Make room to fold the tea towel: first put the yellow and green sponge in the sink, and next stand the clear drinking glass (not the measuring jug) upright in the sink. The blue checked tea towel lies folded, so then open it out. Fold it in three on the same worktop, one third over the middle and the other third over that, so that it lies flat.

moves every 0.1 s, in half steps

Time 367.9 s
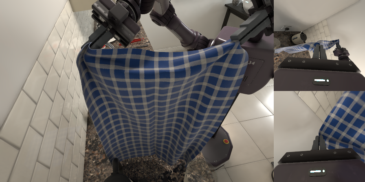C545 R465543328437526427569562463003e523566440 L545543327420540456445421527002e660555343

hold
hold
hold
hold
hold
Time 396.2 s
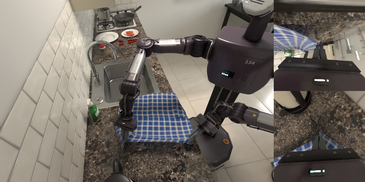C545 R464690347483587453410507544003e501612449 L549690346425552460531474409002e654634310

R503472522488500502500 L505476520477522493500
R504466528484500502500 L505472526473524493500
R504464528484500502500 L505472526473524493500
R503464526486500502500 L505472524473524493500e482450500
R503466524486500500500 L505474524473526493500
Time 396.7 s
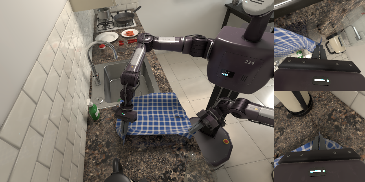C545 R464682353482580442411511543003e502613463 L549683352419547465508451413002e649622310

R503468524486500500500 L505476524473526491500
R504470528486500502500 L505478526473524491500
R504468532486500502500 L506476527473524493500
R504470534486500502500 L506478527473524493500
R504474532486500502500 L506482527473524495500
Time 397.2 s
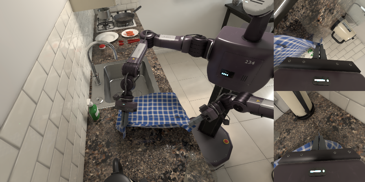C545 R465674360482572433411516542003e506616478 L550677358415545472487432428002e645610311

R504478530486500502500 L505484526473524497500
R502480530486500502500 L505484526472524500500e468420530
R502482530488500500500 L506484527472526500500e463416541
R504482532488500500500 L506486527472524500500e462422547
R504482532486500502500 L506488527472524500500e462430551
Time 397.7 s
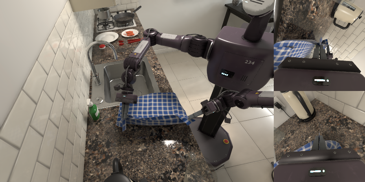C545 R465669369481563425410521540003e513619490 L550673365410540482472416454002e636589321

R504484534486500502500 L506488529472524500500e461436558
R505486536488500502500 L506490529472524502500e460440564
R505488536488500502500 L506492529472524502500e461448570
R504490534488500502500 L506492529472524500500e465452571
R504490534488500500500e528516529 L506494529472524500500e467460571
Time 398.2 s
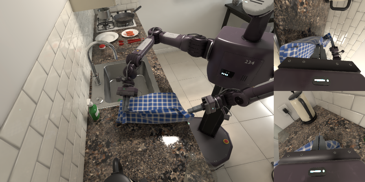C545 R466666379481553417410524537003e521623500 L551670374407536494465407490002e626573339

R504492534488500500500 L506496529472524500500e475476554
R504494534486500502500 L506498529472524502500e482494529
R504498534488500502500 L506498527474524501500e485504512
R504498530490500501500 L506500527476522503500e486516498
R503498526490500501500 L503500526479518507500e500552441
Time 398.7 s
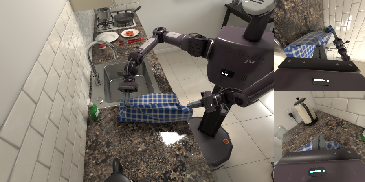C545 R466665388480543412410528534003e530627508 L551670383406535506467408521002e621571347

R503502526488500500500 L503502524479518509500e514580405
R506502527488500502500 L505500522475520509500e517586415
R506502531488500502500 L505502526473522512500e508578438
R505504536486500500500 L506504531473524512500e505566459
R503508538486500500500 L504506534471524512500e502556471
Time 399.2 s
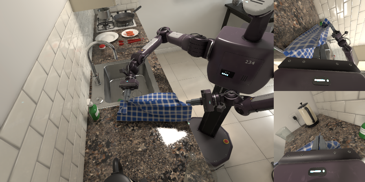C545 R467666396480532407410531530003e538630513 L552671390406529517482414547002e623591328

R503510536486500502500 L504508532471522512500e498546482
R504510532486500502500 L506510529471522512500e502542482
R504510530486500502500 L506512529471524510500e513542478
R504510530486500502500 L506512527471524510500e517538478
R506510529486500500500 L508512527471524510500e516534484
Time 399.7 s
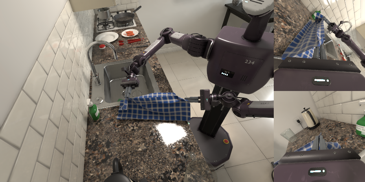C545 R467670406480519404409534526003e544633515 L552674398408525530504429571002e625604322

R504512530486500500500 L508512529473524512500e514534484
R504516532486500502500 L506516529473522512500e516544484
R504520534486500502500 L504520532474522514500e513552488
R505524536486500500500 L506522533476522517500e507558489
R503526536486500500500 L507524535476522519500e507562495
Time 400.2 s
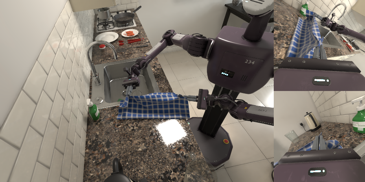C545 R468675415480506402409536521003e549638516 L553679407413523543528451583002e629617318

R503528536486500502500 L505526536474522520500e512558496
R504528534488500502500 L506526533474522518500e516554496
R504526528488500500500 L506524529476522517500e518550498
R503526526486500502500 L506526527478522519500e510544503
R503528526486500502500 L506530527478520519500e505540505
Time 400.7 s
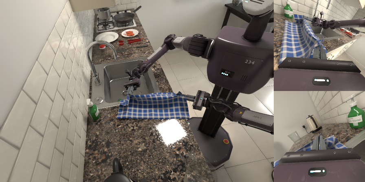C545 R468683423480495402409538517003e552646514 L553686415419520555550475583002e632632317

R504534528488500500500e508540485 L506534529480518517500e503544510
R504538530488500500500e515554478 L506540531480518519500e506550511
R505534526490500501500e515554474 L506538527482518518500e506548513
R504518514494500501500 L504520516489510509500e505526507
L504504503e500504502
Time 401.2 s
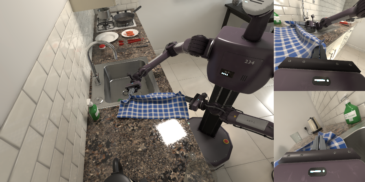C545 R469692430480483403409539512003e555658509 L554696423426517565566500575002e634644320

L504500499500500500500
R502498500
hold
hold
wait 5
R503498504500500500511 L504500501500500500512
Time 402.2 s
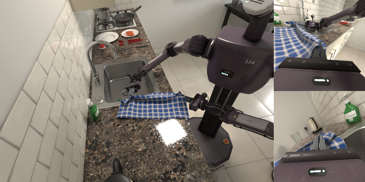C545 R469693430480484403409539512003e555658509 L554696423426517565566500576002e634644320

R501498508500500500525 L505500505500500500526e510514501
R501498508 L503502508e512520502
R503498510500502500524 L507502505500500502531e512518502
R505500522 L517500504e524520499
R506500533500500500505 L529502506500500500514e536526497
